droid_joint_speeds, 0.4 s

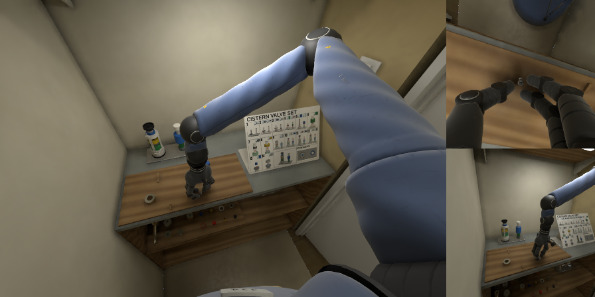R joints 100 19 -118 123 -62 -9 81, 571 5 856, 5 5 -100, -32 95 3, 15, tips 0 -22 177, 15 20 178, -15 10 178. Torso joints 723. Camera 138 -20 1542, 70 -14 -70, -19 -98 0

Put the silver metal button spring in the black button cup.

[0.00, 0.00, 0.00, 0.00, 0.00, 0.00, 0.00, 0.97, 0.000, 0.013, 0.000, 0.000, -0.014, -0.001, 0.000, -0.003, -0.001, 0.000]
